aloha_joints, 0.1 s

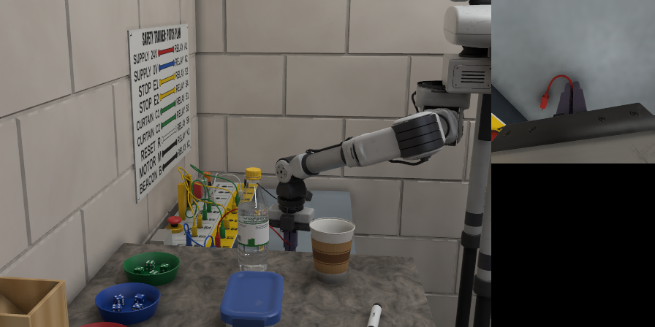R joints -84 98 110 122 -86 -68 59, 599 179 26, 0 0 -100, -99 10 0, 3. Torso joints 685. Base. Camera 363 1634 641, 23 -94 -25, -97 -24 0
[-1.465, 1.711, 1.925, 2.121, -1.509, -1.194, 1.032, 0.03, 0.685, 0.000, 0.000, 0.000]

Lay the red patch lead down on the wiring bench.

[-1.465, 1.711, 1.925, 2.121, -1.509, -1.194, 1.032, 0.39, 0.685, 0.000, 0.000, 0.000]
